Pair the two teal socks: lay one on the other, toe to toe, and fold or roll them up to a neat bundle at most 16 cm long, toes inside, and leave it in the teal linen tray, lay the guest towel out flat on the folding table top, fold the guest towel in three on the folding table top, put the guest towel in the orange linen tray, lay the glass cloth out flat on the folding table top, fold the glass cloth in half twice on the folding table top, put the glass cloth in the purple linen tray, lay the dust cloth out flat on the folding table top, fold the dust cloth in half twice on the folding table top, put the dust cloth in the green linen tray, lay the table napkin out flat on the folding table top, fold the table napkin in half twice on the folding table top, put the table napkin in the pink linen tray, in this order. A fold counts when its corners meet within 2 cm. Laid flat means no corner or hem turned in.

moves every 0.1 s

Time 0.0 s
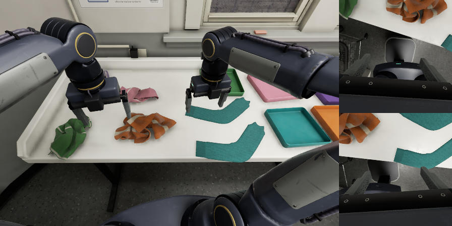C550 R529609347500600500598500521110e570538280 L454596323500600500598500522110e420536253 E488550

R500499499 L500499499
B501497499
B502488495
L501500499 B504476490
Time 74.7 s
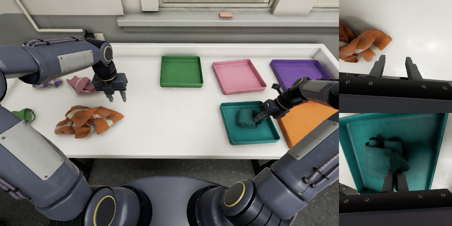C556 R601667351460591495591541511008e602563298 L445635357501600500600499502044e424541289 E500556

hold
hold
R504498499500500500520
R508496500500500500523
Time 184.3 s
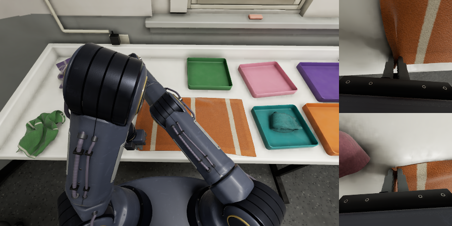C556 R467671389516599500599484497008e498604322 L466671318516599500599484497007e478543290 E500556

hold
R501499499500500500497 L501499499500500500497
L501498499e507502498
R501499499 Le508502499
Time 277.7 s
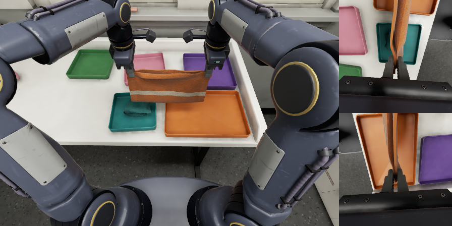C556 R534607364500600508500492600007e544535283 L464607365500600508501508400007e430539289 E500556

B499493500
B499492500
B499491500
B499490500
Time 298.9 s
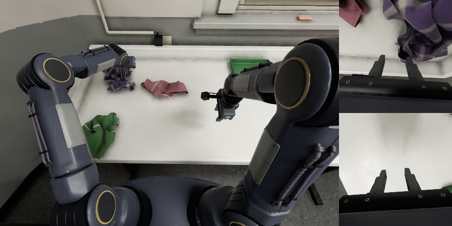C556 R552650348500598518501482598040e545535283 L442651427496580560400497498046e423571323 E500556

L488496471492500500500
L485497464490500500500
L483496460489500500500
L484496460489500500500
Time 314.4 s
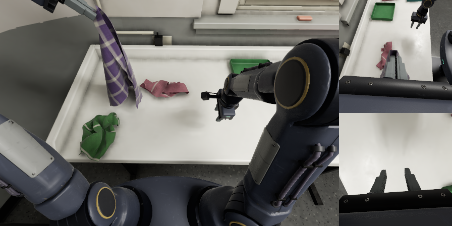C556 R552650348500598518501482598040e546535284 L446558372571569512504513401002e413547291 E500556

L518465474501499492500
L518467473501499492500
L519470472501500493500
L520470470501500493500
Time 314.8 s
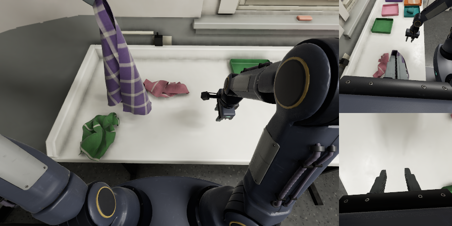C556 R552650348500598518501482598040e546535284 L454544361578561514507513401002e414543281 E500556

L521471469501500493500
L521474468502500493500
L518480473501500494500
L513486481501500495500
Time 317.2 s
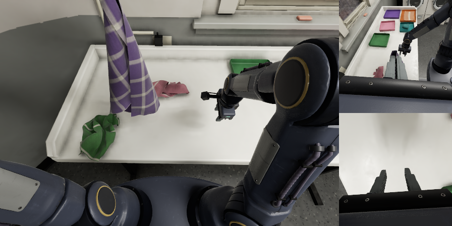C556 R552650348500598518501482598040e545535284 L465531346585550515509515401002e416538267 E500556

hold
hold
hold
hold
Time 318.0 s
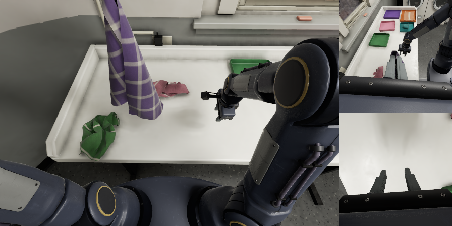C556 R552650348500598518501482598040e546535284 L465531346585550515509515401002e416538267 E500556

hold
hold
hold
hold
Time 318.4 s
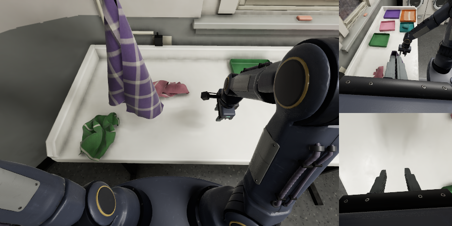C556 R552650348500598518501482598040e545535284 L465531346585550515509515401002e416538267 E500556

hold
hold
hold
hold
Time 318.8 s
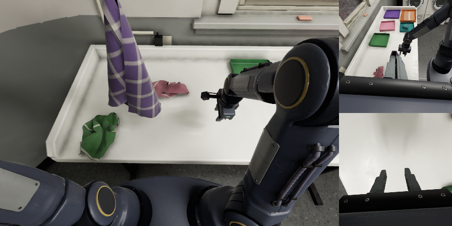C556 R552650348500598518501482598040e546535284 L465531346585550515509515401002e416538267 E500556

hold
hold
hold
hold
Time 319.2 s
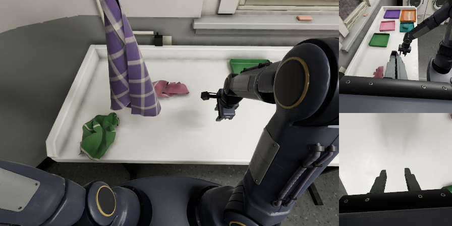C556 R552650348500598518501482598040e545535284 L465531346585550515509515401002e416538267 E500556

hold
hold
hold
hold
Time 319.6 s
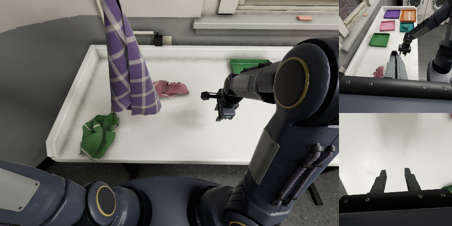C556 R552650348500598518501482598040e545535284 L465531346585550515509515401002e416538267 E500556

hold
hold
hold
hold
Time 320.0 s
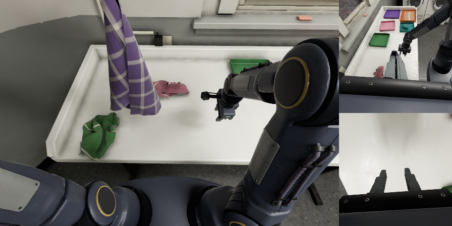C556 R552650348500598518501482598040e545535284 L465531346585550515509515401002e416538267 E500556

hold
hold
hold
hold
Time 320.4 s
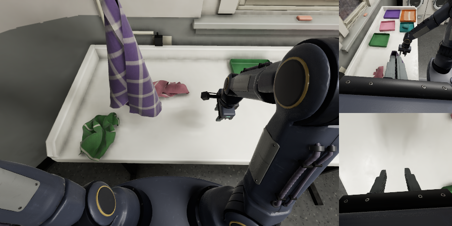C556 R552650348500598518501482598040e545535284 L465531346585550515509515401002e416538267 E500556

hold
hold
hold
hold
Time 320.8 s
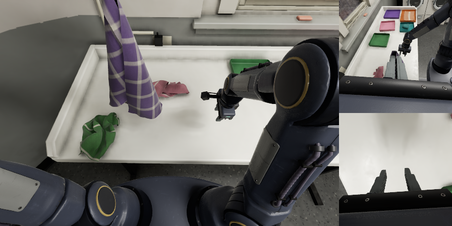C556 R552650348500598518501482598040e545535284 L465531346585550515509515401002e416538267 E500556

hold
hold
R495499502501504501504
R489500506501508502511
R483500510502513504500
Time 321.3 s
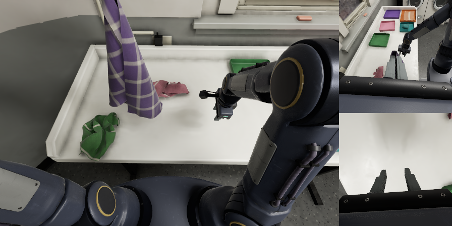C556 R550650349500598519505481598040e543536285 L465531346585550515509515401002e416538267 E500556

R480501513503516505517
R478501514503518505500
R477502514503518505507
R478502514503517505500
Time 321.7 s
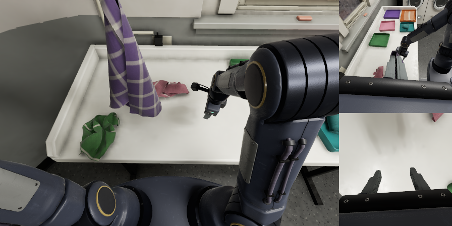C556 R540651355498597523532479592065e536538287 L465531346585550515509515401002e416538267 E500556

R479502514503517506507
R479503514503518506500
R479504513503518505507e476509506
R480504512503517505500e474510505
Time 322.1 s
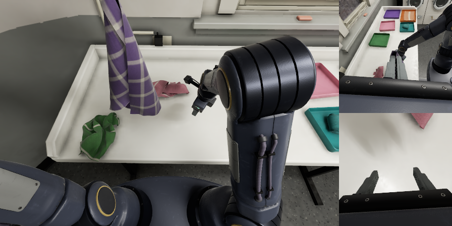C556 R531652361497596527556479580078e527541290 L465531346585550515509515401002e416538267 E500556

R479503513503517505504e476511504
R480504513503517506500e479511505
R481505512503517506504
R482506511504517506500
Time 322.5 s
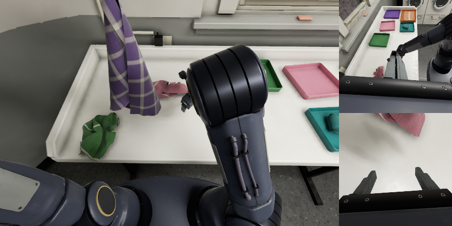C556 R523654367497595532575481563086e518545291 L465531346585550515509515401002e417538267 E500556

R482507511504517506504
R481508510503517507500
R482508510503517507504
R482509511504517507500
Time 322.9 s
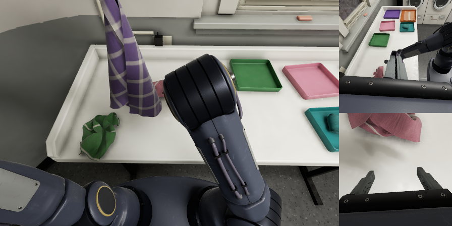C556 R515658372497593537590486542094e510550293 L465531346585550515509515401002e417538267 E500556

R483510511504517506504
R483511512504517506500
R484512512504516506500
R483515514504515506500
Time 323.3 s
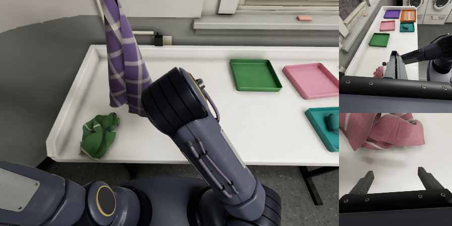C556 R507663377499591542598493518098e501558294 L465531346585550515509515401002e417538267 E500556

R483516517505513506500
R486516520506510505500e483525510
R489515523506508504505e487524512
R494509527e494522516
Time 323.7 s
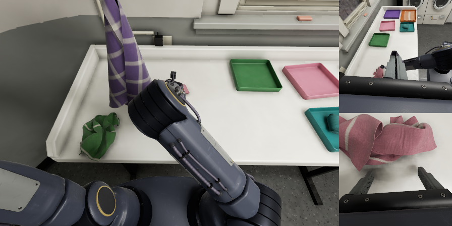C556 R502669384500588548600499503098e493568297 L465531346585550515509515401002e417538267 E500556

R498504531e499520519
R501500534501500501500e501520520
R501499535501500501505
R501498538502500500497
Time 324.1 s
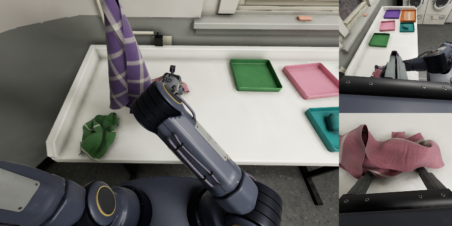C556 R500671400500587550600500500103e493576305 L465531346585550515509515401002e417538267 E500556

R500498540503500500500
R500499538503500500500
R501497531503500500500
R503491512503500500500
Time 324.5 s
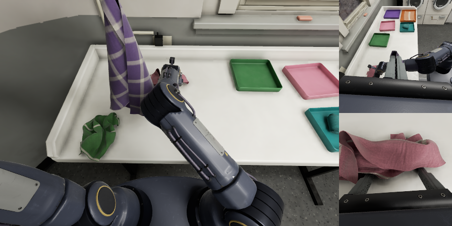C556 R500670415500585553600500500101e496586314 L465531346585550515509515401002e417538267 E500556

R504485493503499500492
R506479481
R509477477502500501492e499473482
R512476476e501472480
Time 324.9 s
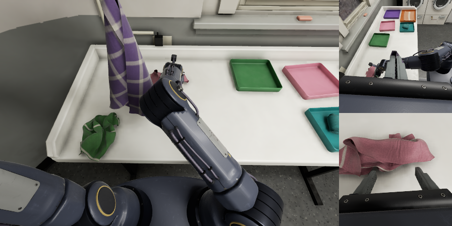C556 R502663410499583555600500501085e496577309 L465531345585550515509515401002e417538267 E500556

R514478477502500500492e505472482
R517477478502500500500e510470483 L501499499
R519479479502500500494e512472485
R518483483e512478488
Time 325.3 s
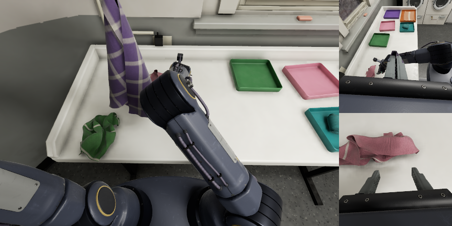C556 R509654401499581558600501501071e500564301 L465531346585550515509515401002e417538267 E500556

R513489488501501499500e509486492
R507494494e504493496
R502497497500500500500e500498499
Re499501501
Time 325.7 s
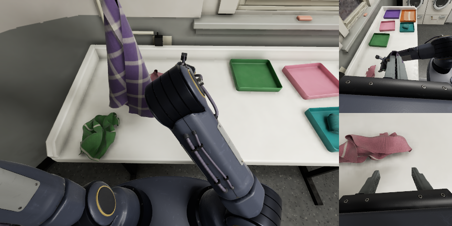C556 R512651398500581559600500500071e502560299 L465531346585550515509515401002e417538267 E500556

R501500499
hold
hold
hold
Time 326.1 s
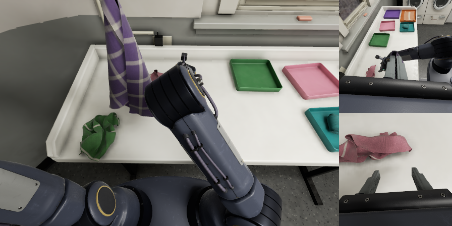C556 R512651398500581558600500500071e502560299 L465531346585550515509515401002e417538267 E500556

hold
hold
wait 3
R505497496501499500503 L503499499497498500500
R509495493502498500495 L506498500493495500500
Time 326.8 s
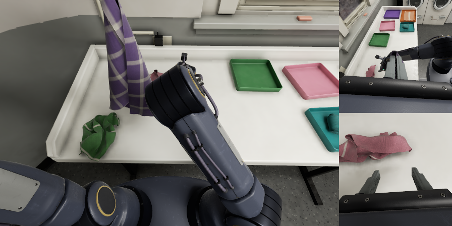C556 R513651398500581559600500501071e503559299 L465531346585550515510513401002e417538267 E500556

R513493490502497501500 L509498500490492500500
R515492487503496501492 L510498500488490500500
R516492486503496500500 L510498501487490500500
R515492486503496500500 L510498501486489500500
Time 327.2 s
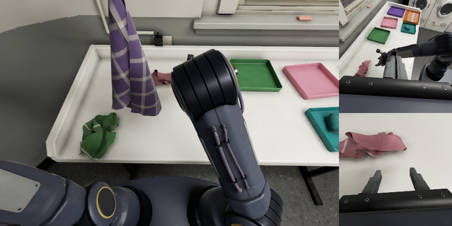C556 R518648393496578562600500506063e515550298 L468530347583553517522497403002e417538268 E500556

R514493486502496500500 L509498501486489500500
R513493486503496501495 L508498501487489500500
R511493486503496500500 L508498501487490500500
R510493486503496500497 L508499501487490499500
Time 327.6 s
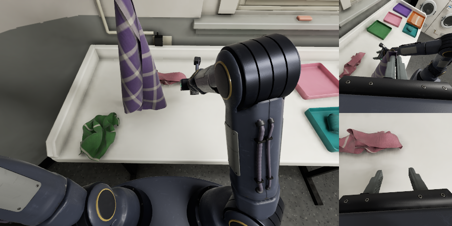C556 R523645388492576565599500512058e532543297 L471530348580556519537478410002e418538270 E500556

R507494485503496500500 L507499500486489499500
R506495485503496501500 L507499500487489499500
R505495484503495501500 L507499501487488499500
R505495485504495502497 L507500501488488499500
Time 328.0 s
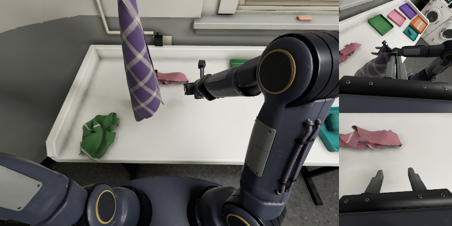C556 R525644383488573567599500517055e548540295 L474530348578559520548463421002e419537271 E500556

R505495485505495502507 L506500500489487499500
R505495485505494502500 L505500500489487498500
R503494484505494501500 L505500500488487498500
R503495485504494501497 L505500501489487498500
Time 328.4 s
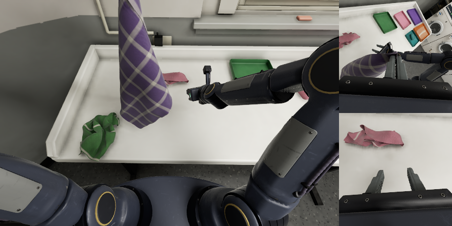C556 R527642377481568570597501525052e564540293 L476530349576561525560450438002e419537270 E500556

R502496485504494502507 L505500501489487498500
R503496484505495502500 L505500500489487498500
R502496484505495502500 L505501500488487499500
R501496484505494501497 L504501500488487499500
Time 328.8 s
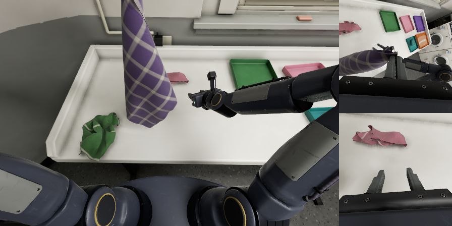C556 R528640370474563573594501533049e574541290 L478531350572564528569439463002e420537270 E500556

R501496484505494501500 L504501501489488498500
R501497484504494502496 L504500500489488498500
R501498485504494502500 L504500500489487498500
R500498486505494502500 L504500500489487497500
